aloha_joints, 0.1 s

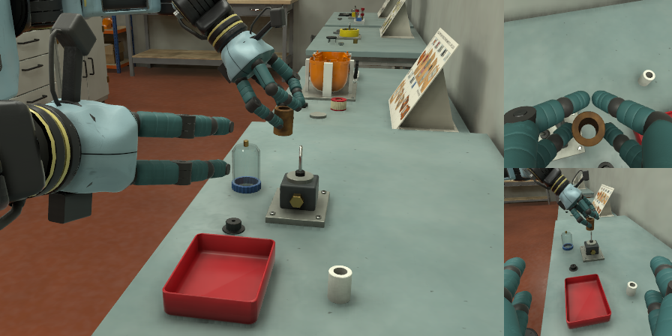R joints 57 35 -28 61 121 -92 18, 572 -168 263, -2 97 -24, 100 2 -1, 112, tips 19 -66 131, 19 66 131, -19 66 131, -19 -66 131. L joints 93 56 -90 116 -127 69 -26, 581 197 203, 69 -2 -72, -4 -100 -1, 1, tips 18 11 128, 19 -6 126, -19 -20 130, -19 21 131. Torso joints 722. Base. Camera 834 -560 410, -36 86 -35, 92 38 0
[1.615, 0.984, -1.579, 2.017, -2.212, 1.199, -0.458, 0.01, 0.018, 0.011, 0.128, 0.019, -0.006, 0.126, -0.019, -0.020, 0.130, -0.019, 0.021, 0.131, 0.992, 0.610, -0.493, 1.069, 2.110, -1.602, 0.313, 1.00, 0.019, -0.066, 0.131, 0.019, 0.066, 0.131, -0.019, 0.066, 0.131, -0.019, -0.066, 0.131, 0.722, 0.000, 0.000, 0.000]

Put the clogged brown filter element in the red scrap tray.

[1.583, 0.826, -1.596, 1.983, -2.235, 1.156, -0.456, 0.01, 0.018, 0.012, 0.128, 0.019, -0.006, 0.126, -0.019, -0.005, 0.125, -0.019, 0.006, 0.125, 0.993, 0.611, -0.492, 1.072, 2.111, -1.602, 0.315, 1.00, 0.019, -0.066, 0.131, 0.019, 0.066, 0.131, -0.019, 0.066, 0.131, -0.019, -0.066, 0.131, 0.722, 0.000, 0.000, 0.000]
